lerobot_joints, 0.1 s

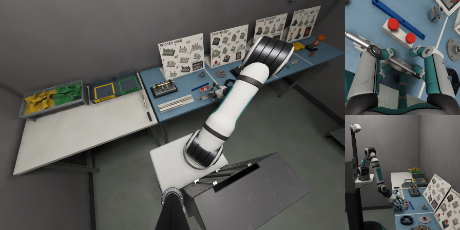R joints 60 40 113 86 35 -29, 461 -415 35, 66 -1 -75, -24 -95 -20, 58, tips 0 -37 147, 35 -11 146, 22 30 147, -22 30 146, -35 -11 146. Torso joints 674. Base. Camera 2 158 783, 46 -20 -87, -39 -92 0
{"j1.pos": 60.4, "j2.pos": 39.9, "j3.pos": 113.1, "j4.pos": 86.0, "j5.pos": 35.0, "j6.pos": -29.3, "grip.pos": 37, "thumb_x.pos": 0.0, "thumb_y.pos": -37.3, "thumb_z.pos": 146.8, "index_x.pos": 35.1, "index_y.pos": -11.2, "index_z.pos": 146.5, "middle_x.pos": 21.6, "middle_y.pos": 30.0, "middle_z.pos": 146.6, "ring_x.pos": -21.6, "ring_y.pos": 30.0, "ring_z.pos": 146.4, "little_x.pos": -34.7, "little_y.pos": -11.3, "little_z.pos": 146.3, "t1.pos": 673.7, "forward.pos": 0.0, "left.pos": 0.0, "turn_left.pos": 0.0}

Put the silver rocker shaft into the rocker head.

{"j1.pos": 60.2, "j2.pos": 40.3, "j3.pos": 112.9, "j4.pos": 86.5, "j5.pos": 35.0, "j6.pos": -29.6, "grip.pos": 37, "thumb_x.pos": 0.0, "thumb_y.pos": -37.1, "thumb_z.pos": 147.2, "index_x.pos": 35.4, "index_y.pos": -11.6, "index_z.pos": 145.9, "middle_x.pos": 22.2, "middle_y.pos": 29.5, "middle_z.pos": 147.0, "ring_x.pos": -21.6, "ring_y.pos": 30.0, "ring_z.pos": 146.0, "little_x.pos": -35.2, "little_y.pos": -11.7, "little_z.pos": 146.1, "t1.pos": 673.5, "forward.pos": 0.0, "left.pos": 0.0, "turn_left.pos": 0.0}
